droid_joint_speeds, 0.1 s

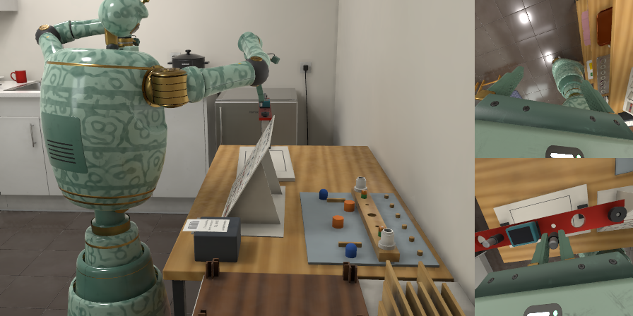R joints 100 23 -76 65 124 -135 -33, 614 -204 292, 11 -17 -98, -84 -54 0, 18. L joints 146 60 -116 115 158 -119 91, 394 295 369, 0 0 -100, 0 -100 0, 110. Torso joints 325. Base. Camera -984 -1210 609, 78 55 -28, 57 -82 -2

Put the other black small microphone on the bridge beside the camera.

[-0.09, -0.02, 0.06, -0.11, -0.18, 0.09, -0.17, 1.00, 0.00, 0.00, 0.00, 0.00, 0.00, 0.00, 0.00, 0.00, 0.000, 0.000, 0.000, 0.00]
